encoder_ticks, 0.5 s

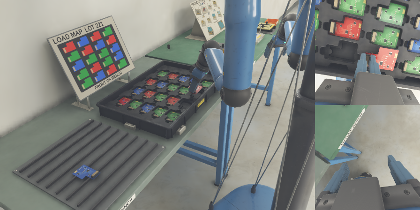R joints 51 -11 121 10 -86 -23, 341 -474 114, 39 -20 -90, -45 -89 0, 94. L joints -32 -11 116 -17 -91 50, 396 95 79, 34 13 -93, 35 -94 0, 10. Torso joints 799. Base. Camera -486 962 729, 69 -51 -51, -62 -79 -4
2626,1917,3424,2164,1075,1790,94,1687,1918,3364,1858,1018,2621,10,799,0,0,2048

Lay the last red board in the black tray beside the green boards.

2627,1917,3423,2164,1075,1790,94,1677,1921,3338,1864,1048,2621,0,799,0,0,2048
